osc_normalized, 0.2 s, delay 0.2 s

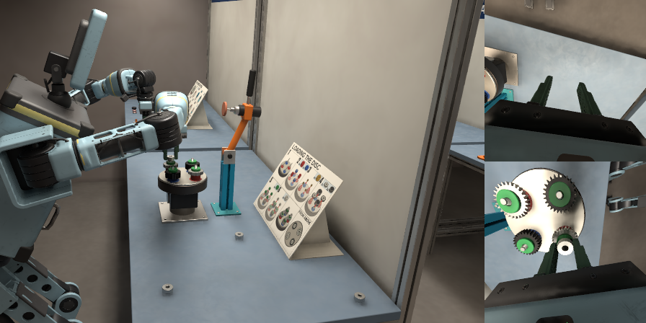R 487 63 214, 0 0 -100, -100 1 0, 29. L 445 327 254, 0 -1 -100, 13 99 -1, 48. Base. Camera 119 -1413 719, 39 86 -32, 92 -39 6

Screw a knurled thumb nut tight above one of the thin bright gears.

[0.000, 0.000, 0.000, 0.000, 0.000, 0.000, 0.18, 0.000, 0.000, 0.000, 0.000, 0.000, 0.000, 0.12, 0.000, 0.000, 0.000]
